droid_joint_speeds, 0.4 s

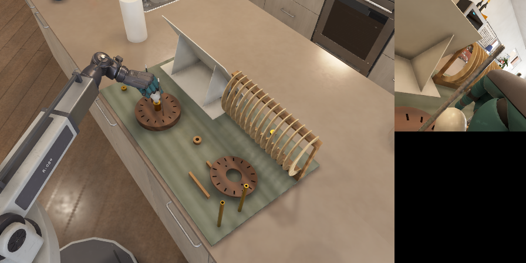R joints -39 92 143 -61 -83 84, 679 278 1060, 30 -28 -91, 68 -61 41, 25, tips 11 14 122, 19 73 124, 7 36 82, -8 31 76, -18 33 67. Torso joints 680. Base. Camera 335 -505 1918, 35 49 -80, 82 -58 0

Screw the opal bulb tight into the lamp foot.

[0.00, 0.00, 0.000, 0.00, 0.00, 0.00, 0.91, -0.019, 0.031, 0.000, 0.018, -0.029, -0.002, 0.000, 0.000, 0.000, 0.000, 0.000, 0.000, 0.000, 0.000, 0.000, 0.000, 0.000, 0.000, 0.000]
